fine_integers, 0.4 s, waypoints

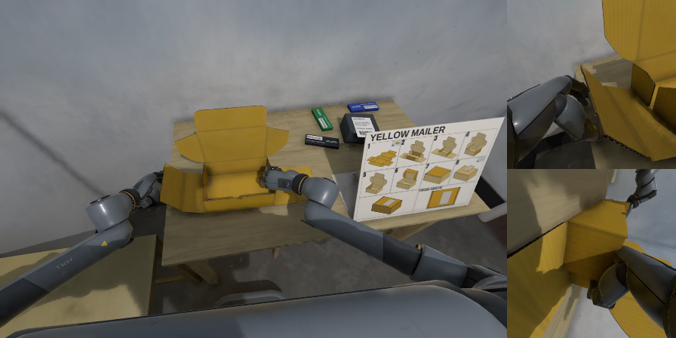R 540 -113 52, 88 5 -48, -5 100 2, 0, tips 16 42 107, 25 56 108, 6 45 63, -14 43 57. L 515 246 28, 18 -45 -88, -98 -9 -15, 57, tips 17 -10 124, 27 -84 125, 6 -83 124, -16 -83 120. Base. Head -6 54. Camera 121 -7 663, 58 -6 -81, -10 -99 0
54032,-11295,5198,-398,20673,503,0,1558,4178,10675,2482,5640,10773,560,4453,6320,-1356,4295,5676,51461,24646,2781,20735,-19668,6648,5675,1651,-1017,12358,2689,-8355,12493,560,-8330,12425,-1587,-8347,12048,0,0,0,-1001,9487

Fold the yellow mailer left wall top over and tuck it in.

53760,-11346,4536,-517,20346,390,0,2148,6025,9389,2385,3990,9534,560,4403,6391,-1342,4256,5674,50871,21654,3153,20879,-19585,6783,5695,1657,-1011,12353,2692,-8301,12489,560,-8335,12423,-1551,-8364,12049,0,1,-3,-993,9487
